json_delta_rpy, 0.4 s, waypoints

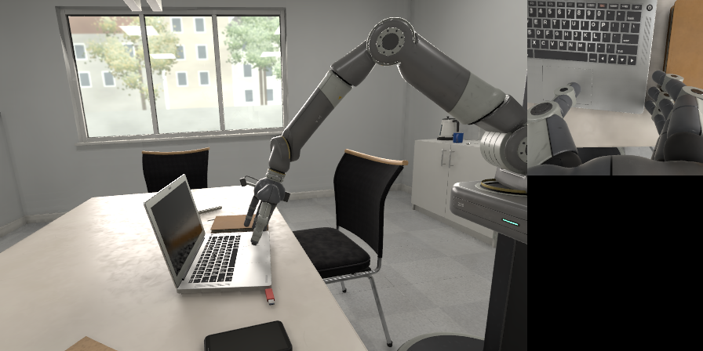R 665 -288 763, 38 3 -92, -12 -99 -9, 120, tips 0 -73 176, 30 70 178, 0 70 178, -30 70 178. Camera 750 570 1120, -14 -97 -20, -99 15 -5

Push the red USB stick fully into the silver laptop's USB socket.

{"arm": {"position": {"x": -5.0, "y": 14.6, "z": 0.1}, "rotation": {"roll": -0.1, "pitch": 0.0, "yaw": -2.2}, "thumb": {"thumb_x": 0.0, "thumb_y": 0.0, "thumb_z": 0.1}, "index": {"index_x": 0.0, "index_y": -0.6, "index_z": -0.1}, "middle": {"middle_x": 0.0, "middle_y": -0.6, "middle_z": -0.1}, "ring": {"ring_x": 0.0, "ring_y": 0.0, "ring_z": -0.1}}}
